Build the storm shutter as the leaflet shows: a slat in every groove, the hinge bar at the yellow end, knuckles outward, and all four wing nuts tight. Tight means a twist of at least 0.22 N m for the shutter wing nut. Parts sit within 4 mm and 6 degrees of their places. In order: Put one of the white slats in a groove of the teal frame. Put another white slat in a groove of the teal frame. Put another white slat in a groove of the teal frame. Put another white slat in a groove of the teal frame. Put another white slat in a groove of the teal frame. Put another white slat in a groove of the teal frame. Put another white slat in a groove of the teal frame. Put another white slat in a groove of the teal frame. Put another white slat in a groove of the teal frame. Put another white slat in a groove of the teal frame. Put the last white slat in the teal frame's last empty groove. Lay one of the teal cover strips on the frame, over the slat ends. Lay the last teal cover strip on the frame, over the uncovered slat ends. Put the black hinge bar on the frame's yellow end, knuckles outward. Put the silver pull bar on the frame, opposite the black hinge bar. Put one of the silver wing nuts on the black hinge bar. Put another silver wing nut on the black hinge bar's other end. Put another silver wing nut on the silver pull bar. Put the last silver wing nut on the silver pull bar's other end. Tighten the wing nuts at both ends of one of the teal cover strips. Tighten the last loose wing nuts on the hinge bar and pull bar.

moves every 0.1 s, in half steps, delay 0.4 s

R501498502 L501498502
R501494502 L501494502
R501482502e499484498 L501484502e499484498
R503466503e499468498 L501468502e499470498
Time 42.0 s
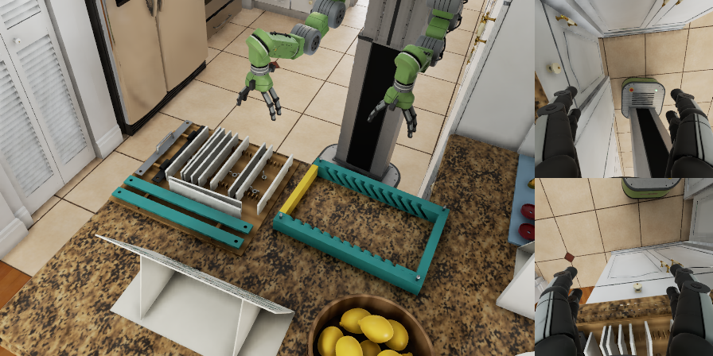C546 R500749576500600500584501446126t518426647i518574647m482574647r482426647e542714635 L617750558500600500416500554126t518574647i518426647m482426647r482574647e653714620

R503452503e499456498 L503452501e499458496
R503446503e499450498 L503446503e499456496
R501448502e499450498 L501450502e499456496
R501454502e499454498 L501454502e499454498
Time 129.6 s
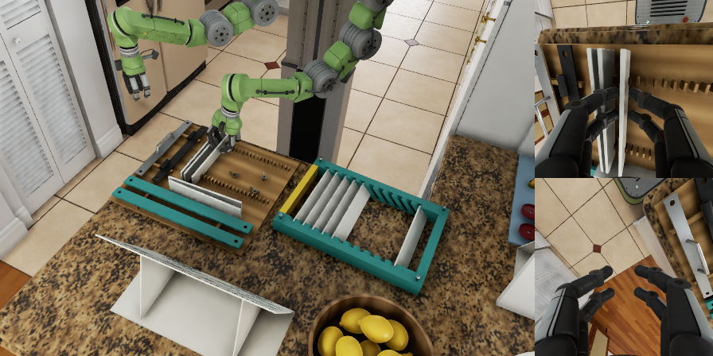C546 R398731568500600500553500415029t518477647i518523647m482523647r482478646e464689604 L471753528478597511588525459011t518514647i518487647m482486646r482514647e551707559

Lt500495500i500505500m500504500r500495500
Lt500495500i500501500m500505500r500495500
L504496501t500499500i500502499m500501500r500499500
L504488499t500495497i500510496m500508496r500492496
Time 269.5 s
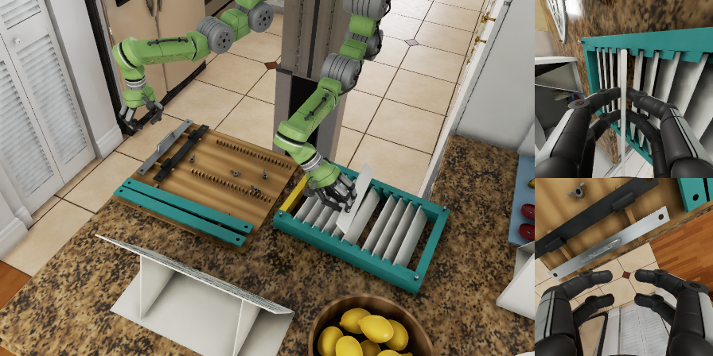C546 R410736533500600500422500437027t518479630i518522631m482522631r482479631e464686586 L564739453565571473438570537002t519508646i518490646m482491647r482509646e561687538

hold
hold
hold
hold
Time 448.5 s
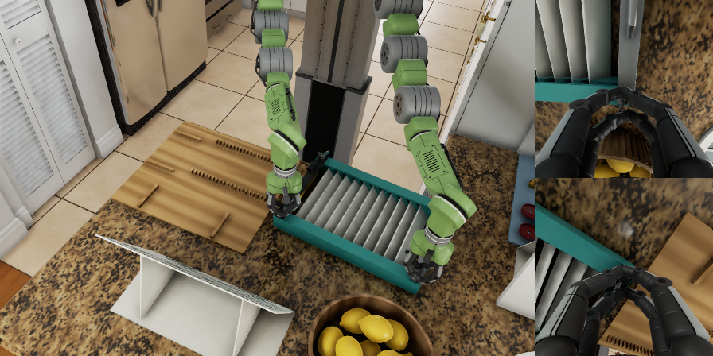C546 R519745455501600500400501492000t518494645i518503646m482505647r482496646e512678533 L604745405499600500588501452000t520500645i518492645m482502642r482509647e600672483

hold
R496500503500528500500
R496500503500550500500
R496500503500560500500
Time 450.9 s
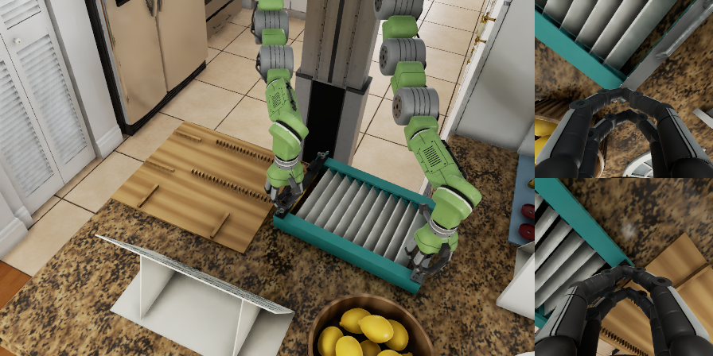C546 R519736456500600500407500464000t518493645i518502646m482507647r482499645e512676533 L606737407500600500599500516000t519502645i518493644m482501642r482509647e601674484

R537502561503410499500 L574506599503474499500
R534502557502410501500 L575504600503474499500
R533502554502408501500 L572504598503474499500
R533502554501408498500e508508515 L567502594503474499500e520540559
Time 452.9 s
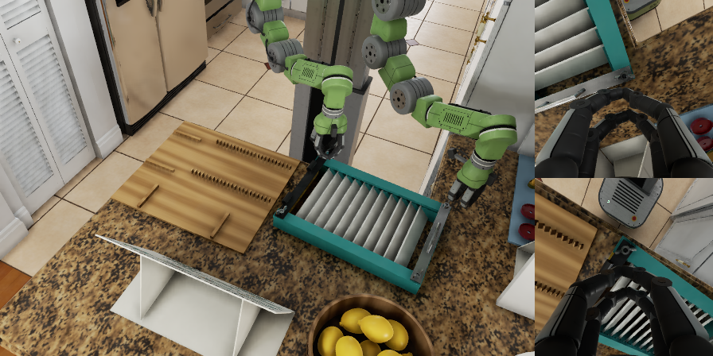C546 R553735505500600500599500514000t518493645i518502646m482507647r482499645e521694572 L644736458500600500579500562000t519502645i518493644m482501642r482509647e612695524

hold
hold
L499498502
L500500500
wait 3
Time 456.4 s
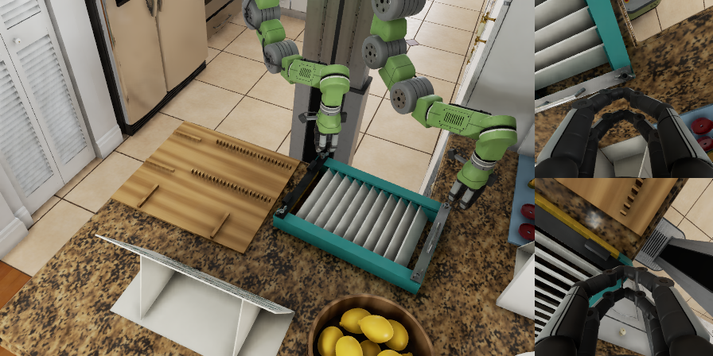C546 R553741514501600500477500597000t518496645i518505646m482505646r482496646e518700580 L644736457500600500579500562000t519503646i518494646m482496646r482505646e612695524

R499510502498510499500 L483524530500494500500
R498504504500576500500 L492526516
R498502504500606500500 L496524507502498501500
R500502504500612500500 L497518501500506500500
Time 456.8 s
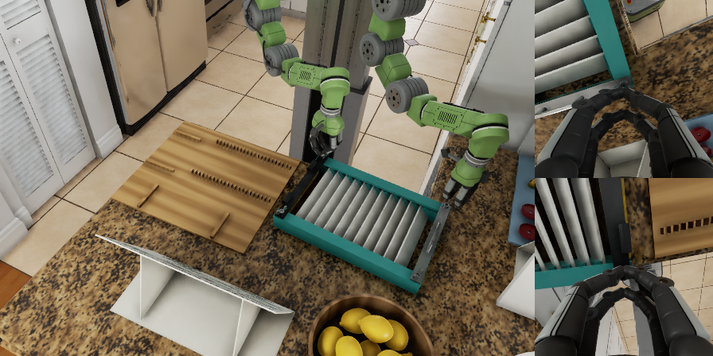C546 R553743515501600500414501551000t518496645i518505646m482505646r482496646e518704580 L641739463500600499575501566000t519503646i518494646m482496646r482505646e609699531

R500502504500614500500 L497510501500548500500
R500500504500614500500 L498500504500592500500
R501500503500612500500 L500496504498612499500
R501500503500612500500 L500498504498616499500
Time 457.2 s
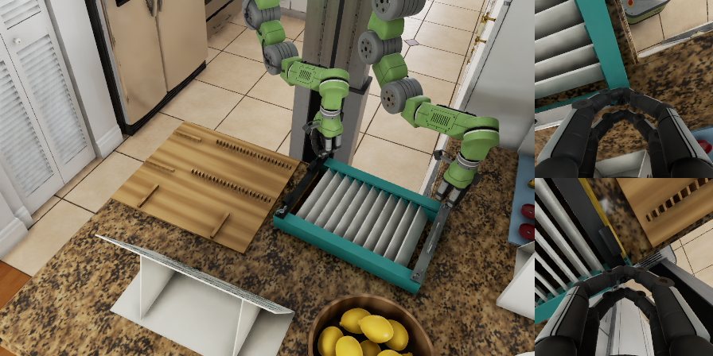C546 R553744514501600500455501589000t518496645i518504646m482505646r482496646e518702580 L639744465500600500575500566000t519503646i518494646m482496646r482505646e608702533

R499498502500612500500 L500498504500618500500m500543464
R499500502500612500500e500488500 L500500504500618500500
R499500502500612500500 L500500504498616499500
R498500504500612500500 L498498504499616497500
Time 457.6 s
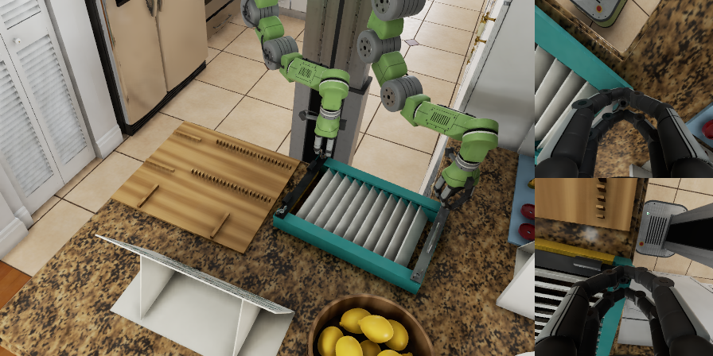C546 R553744514500600500537500593000t518496645i518504646m482505646r482496646e517697581 L639745465500600499600500506000t519503646i518494646m482496646r482505646e608700533

R498500504500612500500 L498498504501616498500
R498500504500612500500e500488500 L497500505500616500500
R497498505500612500500 L499500506500618500500
R497498505500604500500 L500498504498610499500
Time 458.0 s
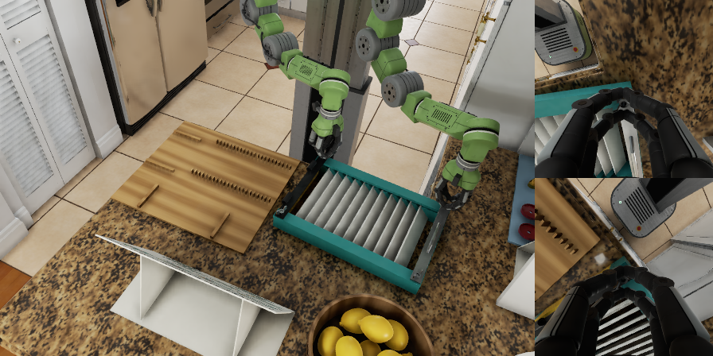C546 R553744514500600500594500535000t518496645i518505646m482505646r482496646e517694582 L640745465499600499569500427000t519503646i518494646m482496646r482505646e608696534

R498498504500566500500 L500498504498568499500
L500498504498524499500
hold
L501498503500500500500
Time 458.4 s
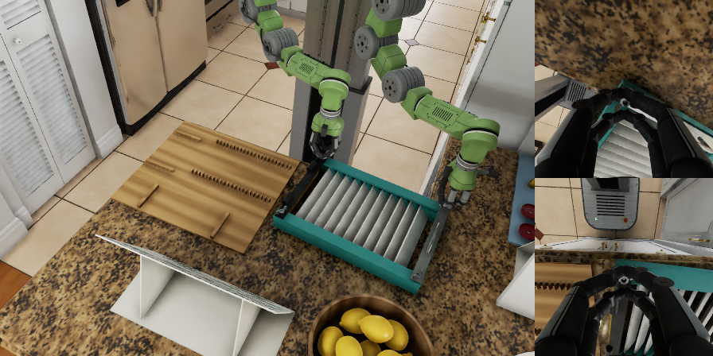C546 R553744515500600500589501454000t518496645i518505646m482505646r482496646e517690582 L639745465500600500489500401000t519503646i518494646m482496646r482505646e607692534

hold
hold
R498494504500452500500 L503492504500450500500
R498488504500402500500 L504484502500400500500
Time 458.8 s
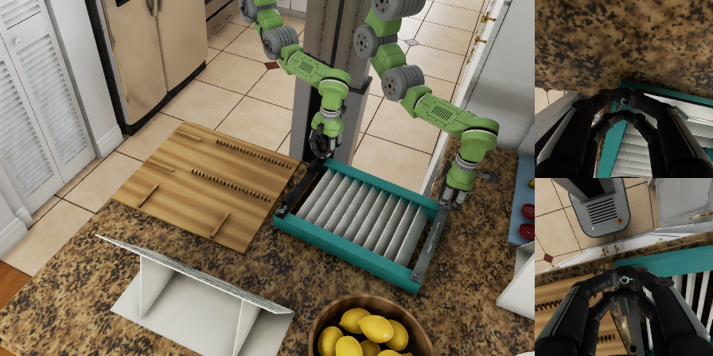C546 R553744515500600501578501438000t518496645i518505646m482505646r482496646e517689582 L639745465500600500469500405000t519503646i518494646m482496646r482505646e607691535

R499484502498382499500e503516495 L502480501500382500500e503502495
R499484502500380500500 L499484502500380500500
R498488504500380500500 L498490504500382500500
R498492504500380500500 L498492504500380500500
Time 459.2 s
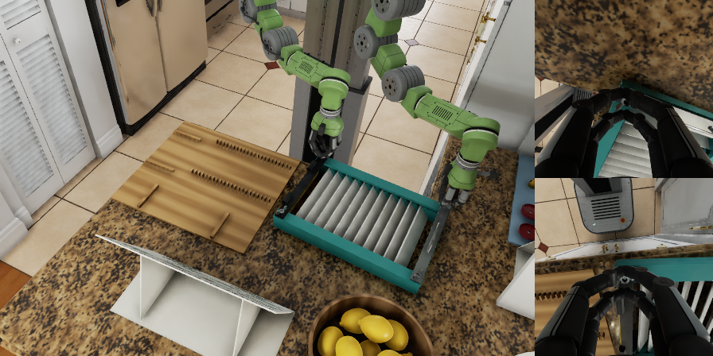C546 R553743515499600501591501458000t518496645i518505646m482505646r482496646e517689582 L640744465500600500493500400000t519503646i518494646m482496646r482505646e607692535

R498496504500380500500 L496496503499380502500
R501498503500382500500 L497498501499382502500
R501500503500380500500 L499498502501380503500
R499500502500380500500 L499498502502382501500
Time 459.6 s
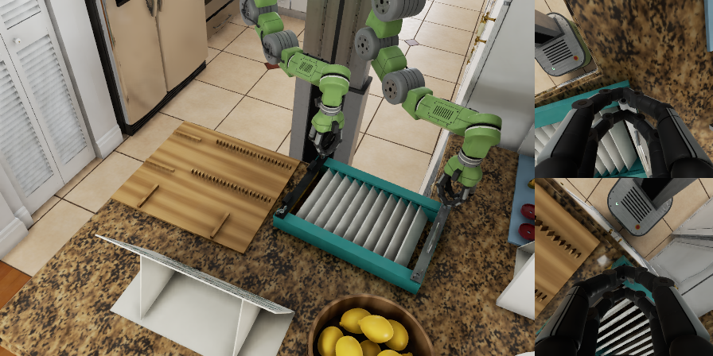C546 R553741515500600500589500545000t518496645i518505646m482505646r482496646e517692582 L640741465500600499574500432000t519503646i518494646m482496646r482505646e608694534

R498500504500380500500 L499500502500382500500
R501500503498382499500 L498502504500380500500
R500504504498380499500e501510498 L498504504499380502500e502514496
R498508504500384500500 L498508504499384502500
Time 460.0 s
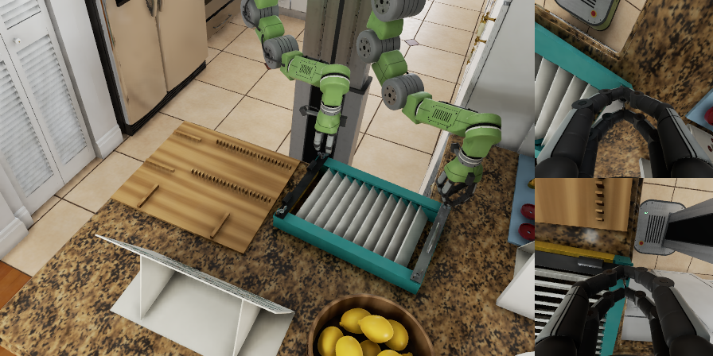C546 R553741514500600500509500600000t518496645i518505646m482505646r482496646e518697580 L640741465500600499597500526000t519503646i518494646m482496646r482505646e608699532

R498514504500406500500 L498514504500406500500
R499518502500440500500 L499516502500440500500
R499512502500510500500 L499510502500510500500
R499504502500576500500 L498504504500576500500
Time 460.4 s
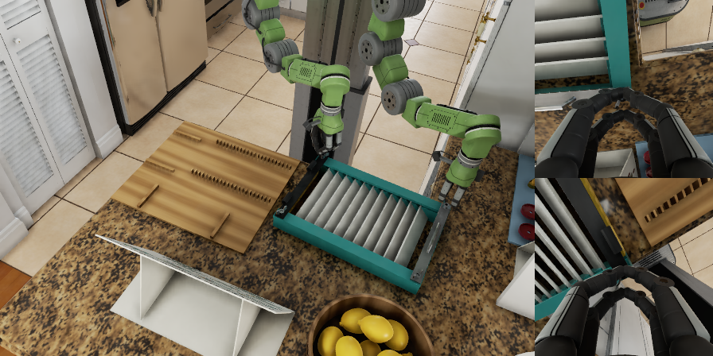C546 R553741515500600500437500578000t518496645i518505646m482505646r482496646e518700580 L640742465500600499551501586000t519503646i518494646m482496646r482505646e609702532

R498500504500606500500 L498500504500606500500e497480505
R500500504500612500500e499490502 L499500506500612500500
R500500504500612500500 L499500506498612499500
R500500504500612500500 L500500504500612500500
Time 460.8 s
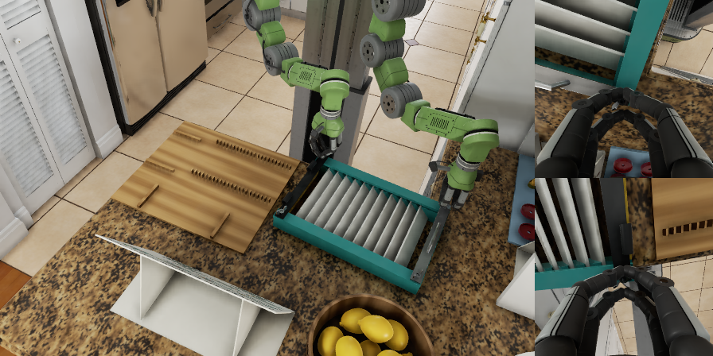C546 R553744514500600500423500564000t518496645i518504646m482505646r482496646e518702580 L640745465500600499533501594000t519503646i518494646m482496646r482505646e609705532

R500500504500612500500 L500500504500612500500
R498500504500612500500 L498500504500612500500
R498500504499612502500 L497500505500612500500
R500500504499614502500 L498498504498614499500
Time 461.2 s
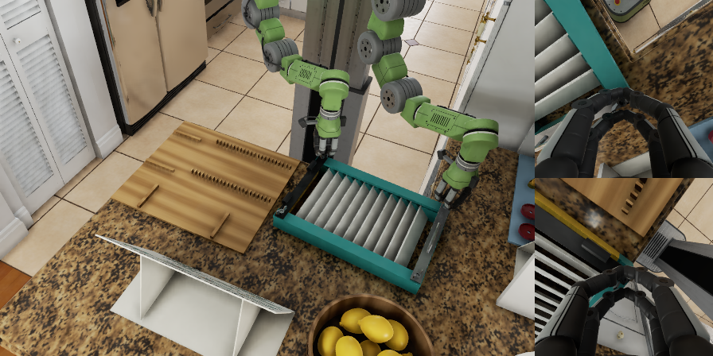C546 R553744514500600500496500600000t518496645i518504646m482505646r482496646e518699581 L640745465500600499592501539000t519503646i518494646m482496646r482505646e608701533

R498500504500612500500 L498498504498612499500
R498500504500612500500 L498498504499612497500
R498500504500612500500e500490500 L497498505499612497500
R498500504500612500500 L499498506500612500500
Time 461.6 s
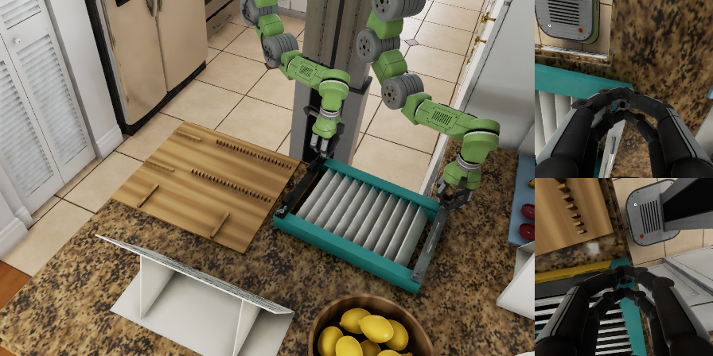C546 R553744514499600500572500570000t518496645i518505646m482505646r482496646e517695582 L640745465499600500590501457000t519503646i518494646m482496646r482505646e608698533

R498500504500612500500 L500500504500612500500
R498498504500596500500 L501498503498596499500
R500492504500516500500 L500492504498516499500
R500486504498430499500 L501484503500430500500
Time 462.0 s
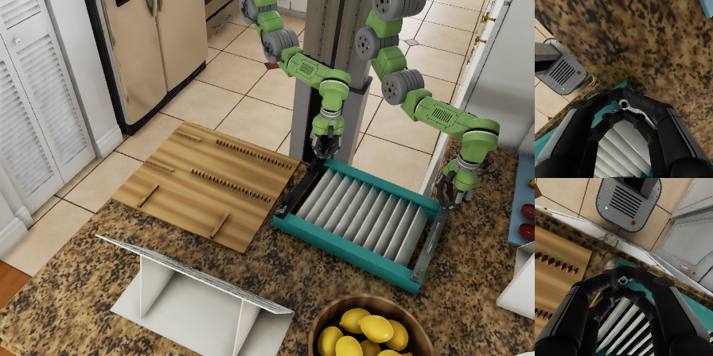C546 R553744514500600500600500494000t518496645i518505646m482505646r482496646e517691582 L639745465500600500529500404000t519503646i518494646m482496646r482505646e607694534

R500482504498388499500 L501480503500388500500e503500495
R498482504500380500500e501506498 L499482502500380500500e502504496
R499486502500380500500 L498488504500380500500
R499494502500380500500 L499494502500380500500
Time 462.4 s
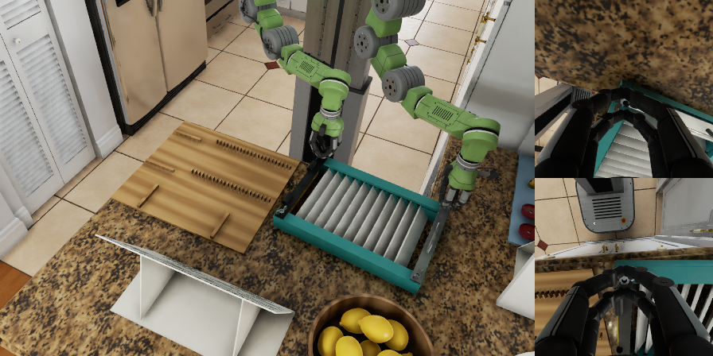C546 R553743515500600500595500469000t518496645i518505646m482505646r482496646e517689582 L640744465500600500504500400000t519503646i518494646m482496646r482505646e608692534

R499498502500380500500 L499496502501382503500
R501500503500380500500 L497498501501382503500
R501500503500382500500 L499498502500380500500
R499500502500382500500 L498498504500380500500
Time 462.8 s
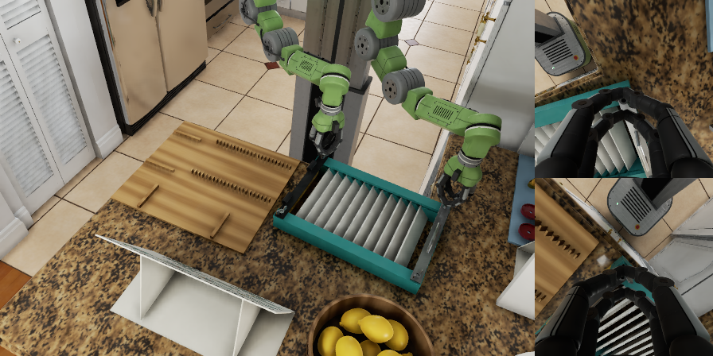C546 R553741515500600500589500545000t518496645i518505646m482505646r482496646e517690582 L640741465500600499574499432000t519503646i518494646m482496646r482505646e608694534

R498502504500380500500 L498498504500382500500
R496502503498380499500 L499502502500382500500
R496504503498382499500 L499504502499382502500
R499506502500386500500 L498506504499384502500e501508498
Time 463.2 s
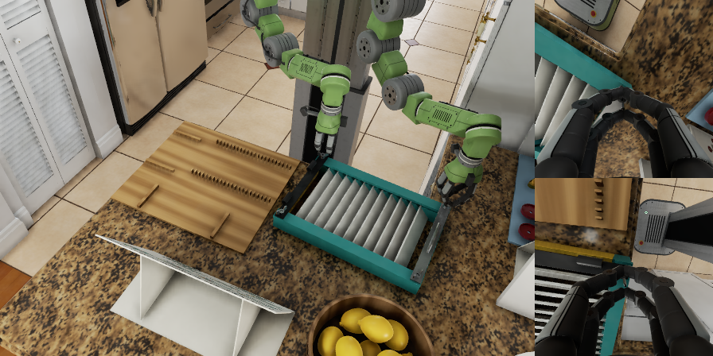C546 R554741515500600500521500598000t518496645i518505646m482505646r482496646e517694581 L640741465500600499599500515000t519503646i518494646m482496646r482505646e608698533

R499512502500406500500 L500512504502404501500
R501516503500438500500 L501514503500438500500
R500514504500508500500 L499510502500510500500
R499506502500576500500e499504502 L498504504500576500500
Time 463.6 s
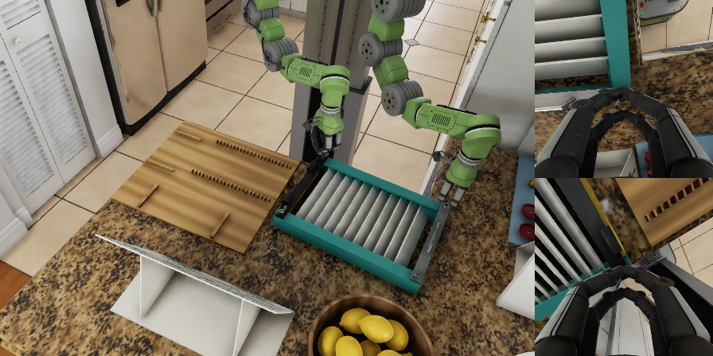C546 R553742515501600500437501578000t518496645i518505646m482505646r482496646e518699581 L640742465500600499551501586000t519503646i518494646m482496646r482505646e609703532

R497502505500608500500 L498500504498606499500
R499502506500614500500 L500500504498614499500
R499502506500612500500 L499498506500612500500
R500500504500612500500 L500498504500612500500
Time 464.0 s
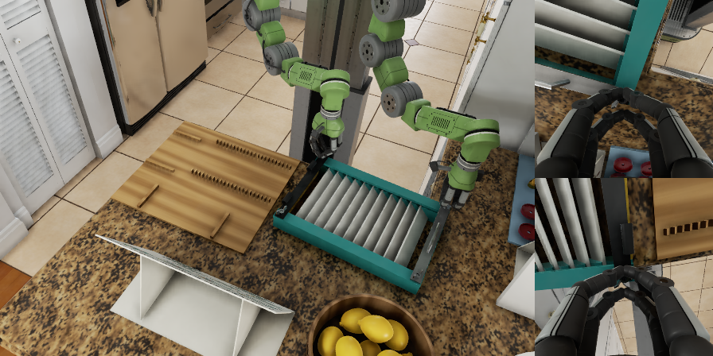C546 R554744514500600500423500564000t518496645i518504646m482505646r482496646e518702580 L640745464500600500533500594000t519503646i518494646m482496646r482505646e609704532

R501498503500612500500 L500500504500612500500
R499498502500612500500e499488502 L498502504500612500500
R498498504500612500500 L496502504498612499500
R498498504500612500500 L498502504498612499500
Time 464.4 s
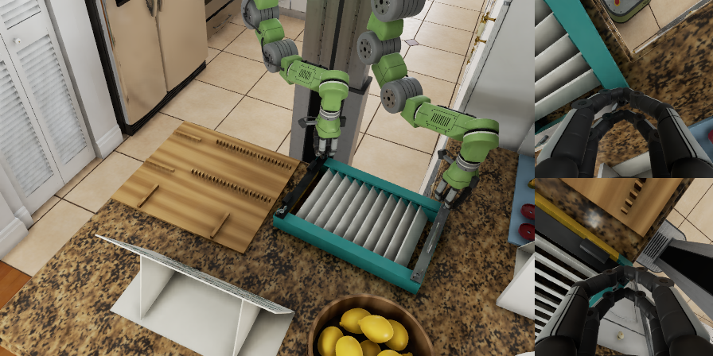C546 R553745514500600500496500600000t518496645i518505646m482505646r482496646e517700581 L640745465500600500592501539000t519503646i518494646m482496646r482505646e608701533

R498500504500612500500 L497500505501612498500
R498500504500612500500 L497500505501612498500
R498500504500612500500 L497500505498612499500
R498500504502612501500e501488498 L497500505498612499500
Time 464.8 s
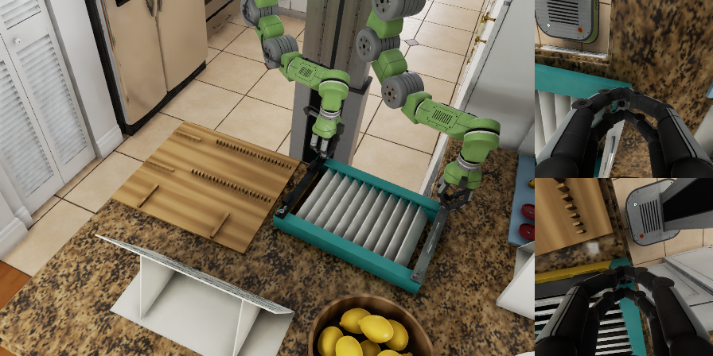C546 R553745514500600500571500570000t518496645i518505646m482505646r482496646e517696582 L640745464499600499591500457000t519503646i518494646m482496646r482505646e608697534

R498500504502612501500 L499500506499612497500
R498500504500604500500 L499500506501604498500
R498500504500566500500 L500500504500566500500
R498498504500524500500
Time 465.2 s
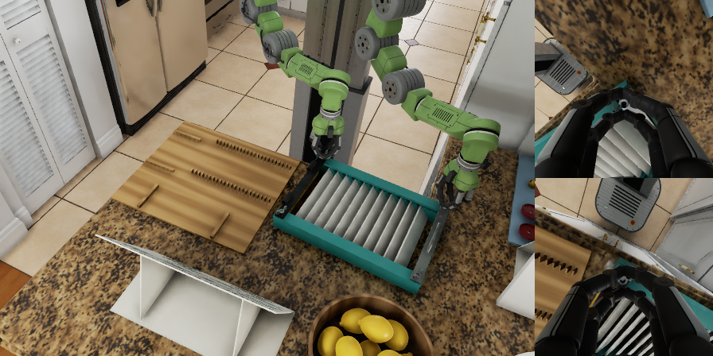C546 R553745514500600500600500493000t518496645i518505646m482505646r482496646e517692582 L640745465499600499529500404000t519503646i518494646m482496646r482505646e608694534

L501498503500504500500
hold
hold
hold
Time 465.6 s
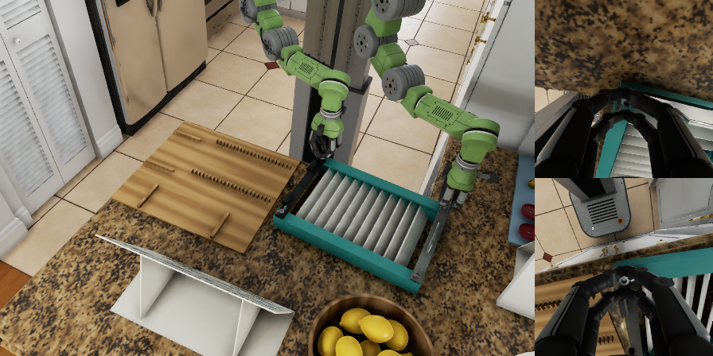C546 R553745515500600501578501438000t518496645i518505646m482505646r482496646e517689582 L640745465500600500469500405000t519503646i518494646m482496646r482505646e607691535

hold
R501494503498452499500 L498490504498450499500
R501486503498402499500e502516496 L496482503500400500500e499504502
R500482504500382500500 L497480501499382502500
R500482504500380500500 L497480501499382502500
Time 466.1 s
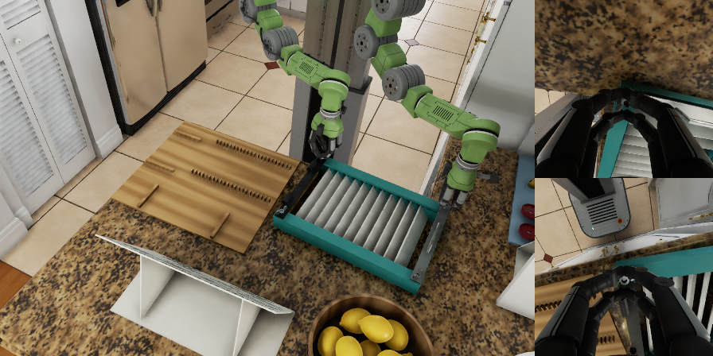C546 R553745515500600501578501438000t518496645i518505646m482505646r482496646e517689582 L640745465500600500469500405000t519503646i518494646m482496646r482505646e607691535

R499486502500380500500 L499486502500382500500
R498494504500380500500 L499494502502382501500
R498498504500382500500 L498500504502380501500
R499500502500382500500 L500500504500380500500
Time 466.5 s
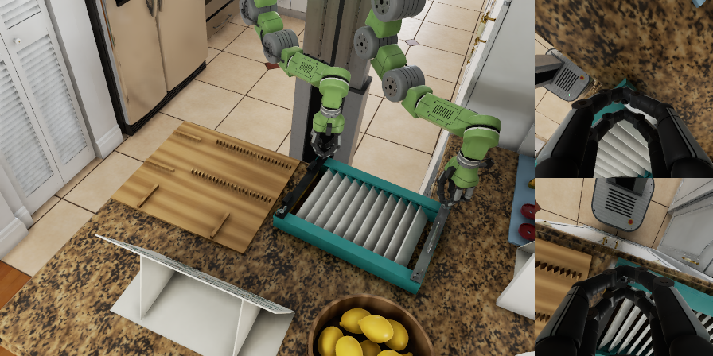C546 R553742515500600500600500502000t518496645i518505646m482505646r482496646e517692582 L639742465500600499537499407000t519503646i518494646m482496646r482505646e607692535

R499498502498380499500 L501498503500382500500
R499498502498380499500 L501498503499382502500
R498500504500382500500 L499500502499380502500
R499502502500382500500 L499500502500380500500
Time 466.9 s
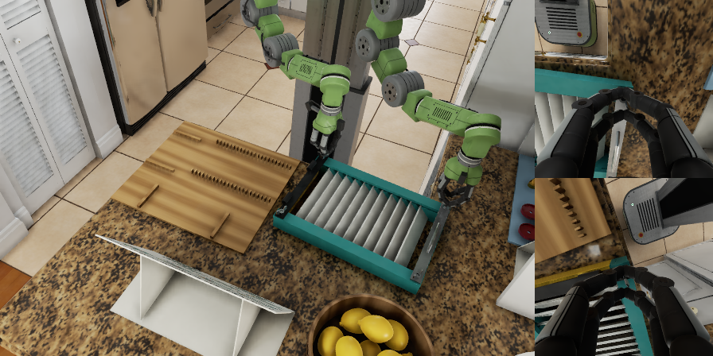C546 R553741515500600500561500579000t518496645i518505646m482505646r482496646e517695581 L639741465500600500596500471000t519503646i518494646m482496646r482505646e608696533

R499504502500380500500e502510496 L499502502502380501500e503512495
R499506502498384499500 L498508504501384503500
R498514504498406499500 L500512504500406500500
R498516504500440500500 L500514504500440500500
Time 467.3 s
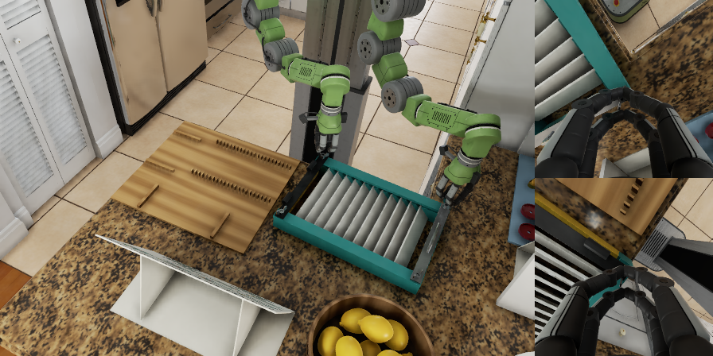C546 R553741515500600500477500597000t518496645i518505646m482505646r482496646e518699580 L640741465500600499583501556000t519503646i518494646m482496646r482505646e608701533

R500512504500510500500 L498510504500510500500
R501504503500576500500 L498504504500576500500
R499500502500606500500 L496500503498608499500
R498500504500612500500 L498500504498612499500
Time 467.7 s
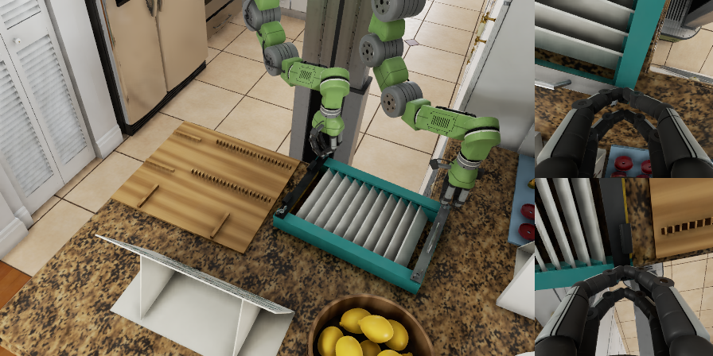C546 R553743515501600500416501555000t518496645i518505646m482505646r482496646e518702580 L640744465500600500521500598000t519503646i518494646m482496646r482505646e609704532

R499500506500612500500 L498498504500612500500
R499502506500612500500 L498498504500612500500
R500500504500612500500 L497498505500612500500
R499498502500612500500 L497498505500610500500e497476505
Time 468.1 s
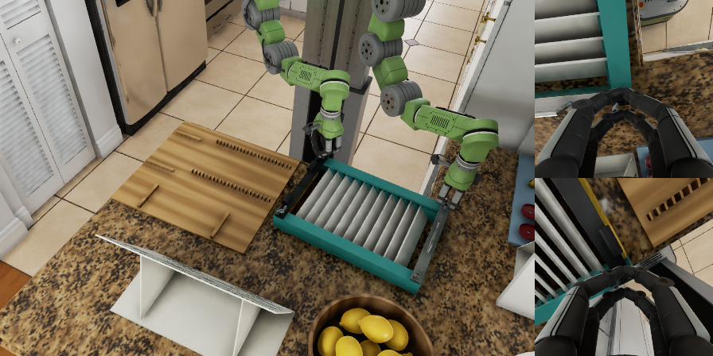C546 R553744514501600500456500590000t518496645i518504646m482505646r482496646e518701580 L640745465500600499569501573000t519503646i518494646m482496646r482505646e608704532

R499500502500612500500e500488500 L498498504498612499500
R501498503500612500500 L498498504498614499500
R501498503500612500500 L498500504501612498500
R498500504500612500500 L498500504501612498500
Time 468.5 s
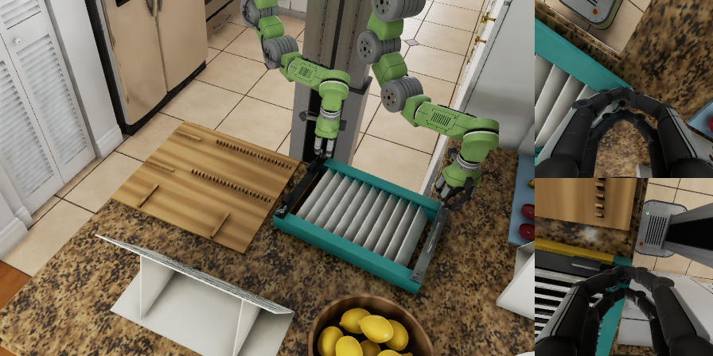C546 R553745514500600500537500593000t518496645i518504646m482505646r482496646e517697581 L640745465499600500600501498000t519503646i518494646m482496646r482505646e608700533

R498500504500612500500 L498500504500612500500
R497500505502612501500e500492500 L499500506500612500500
R497498505502612501500 L499500506498612499500
R500498504500596500500 L499500506498596499500
